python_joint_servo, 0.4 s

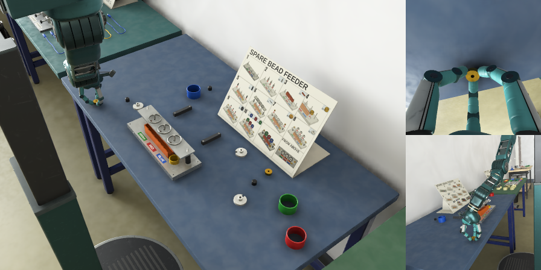R joints -80 34 38 -35 -44 -123, 213 498 17, 0 0 -100, -74 -67 0, 19, tips 0 -20 152, 16 9 152, -13 8 152. Torso joints 812. Base. Camera -162 -868 1078, 40 61 -69, 82 -57 -1
arm.servo_j([-1.393, 0.588, 0.670, -0.604, -0.764, -2.148])
arm.gripper.move(0.019)
arm.move_thumb(0.000, -0.020, 0.152)
arm.move_index(0.016, 0.009, 0.152)
arm.move_middle(-0.013, 0.008, 0.152)
torso.move(0.812)
base.move(0.000, 0.000, 0.000)

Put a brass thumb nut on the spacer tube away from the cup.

arm.servo_j([-1.384, 0.549, 0.760, -0.580, -0.811, -2.179])
arm.gripper.move(0.005)
arm.move_thumb(0.000, -0.013, 0.149)
arm.move_index(0.005, 0.004, 0.147)
arm.move_middle(-0.003, 0.001, 0.146)
